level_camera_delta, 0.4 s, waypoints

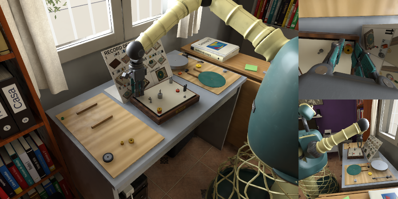R -68 650 918, 0 100 0, -44 0 90, 32. Base. Camera 734, -1 61 79, 100 1 0

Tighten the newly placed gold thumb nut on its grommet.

R500501499501402500500 B500500500
